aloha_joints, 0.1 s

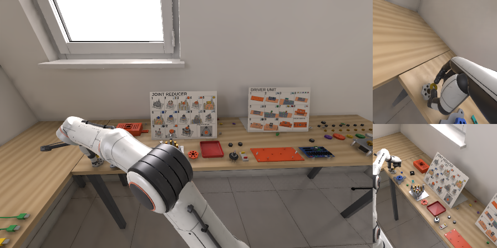R joints -54 36 68 -40 54 30, 561 595 34, 0 1 -100, 93 38 0, 9, tips 24 45 155, 25 86 157, 9 63 90, -14 60 80, -32 59 73. Torso joints 280. Base. Camera 30 154 585, 83 -4 -56, -5 -100 0
[-0.936, 0.627, 1.181, -0.697, 0.942, 0.529, 0.06, 0.024, 0.045, 0.155, 0.025, 0.086, 0.157, 0.009, 0.063, 0.090, -0.014, 0.060, 0.080, -0.032, 0.059, 0.073, 0.280, 0.000, 0.000, 0.000]

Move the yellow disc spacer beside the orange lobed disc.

[-0.936, 0.619, 1.157, -0.695, 0.976, 0.502, 0.00, 0.025, 0.053, 0.152, 0.026, 0.078, 0.154, 0.009, 0.063, 0.090, -0.015, 0.060, 0.080, -0.031, 0.059, 0.073, 0.280, 0.000, 0.000, 0.000]
